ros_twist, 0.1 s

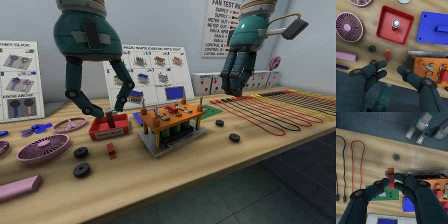R 465 -215 132, 1 0 -100, -47 88 0, 8, tips 0 -14 145, 12 11 147, -12 11 147. L 419 91 113, 1 0 -100, 47 -88 1, 21, tips 0 20 145, 12 -19 147, -12 -18 147. Head -6 25. Camera 194 -9 201, 90 -9 -42, -10 -99 0

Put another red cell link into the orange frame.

right_twist: {linear: {x: 0.050, y: 0.273, z: 0.044}, angular: {x: 0.00, y: 0.00, z: 0.00}}
right_gripper: {position: 0.000}
right_thumb: {thumb_x: 0.000, thumb_y: 0.000, thumb_z: 0.000}
right_index: {index_x: 0.000, index_y: 0.000, index_z: 0.000}
right_middle: {middle_x: 0.000, middle_y: 0.000, middle_z: 0.000}
left_twist: {linear: {x: -0.013, y: 0.030, z: -0.135}, angular: {x: 0.00, y: 0.00, z: 0.00}}
left_gripper: {position: 0.021}
left_thumb: {thumb_x: 0.000, thumb_y: 0.000, thumb_z: 0.000}
left_index: {index_x: 0.000, index_y: 0.000, index_z: 0.000}
left_middle: {middle_x: 0.000, middle_y: 0.000, middle_z: 0.000}
head: {pan: 0.00, tilt: 0.00}
